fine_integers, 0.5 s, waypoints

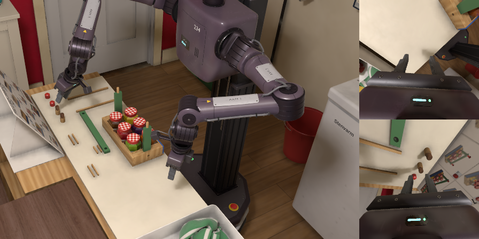R 564 -257 99, 26 -32 -91, 88 46 9, 32. L 393 331 139, 0 -18 -98, -76 -63 11, 55. Base. Camera 1029 1237 1280, -44 -63 -64, -85 53 7
56437,-25670,9916,14373,23198,-1955,3183,39342,33073,13854,27011,-12561,1166,5540,0,0,0

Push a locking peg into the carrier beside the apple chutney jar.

58606,-27196,8458,12846,22265,-4167,3183,39311,33089,13848,27009,-12560,1163,5540,6,1,0
